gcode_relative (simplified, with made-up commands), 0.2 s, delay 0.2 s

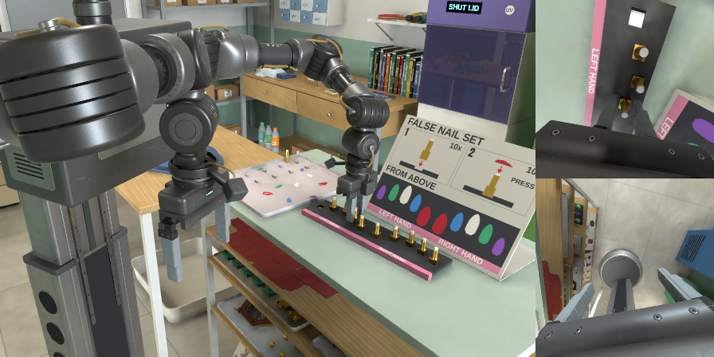R 362 -135 1097, 0 0 -100, 0 -100 0, 110. L 404 480 883, 0 0 -100, 36 93 0, 28. Base. Camera 754 -617 1489, -45 80 -40, 87 49 -1

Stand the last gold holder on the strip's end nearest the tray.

T2 G91 G1 X-27.4 Y16.5 Z26.1 A0.0 B0.0 C-1.3 S34.0
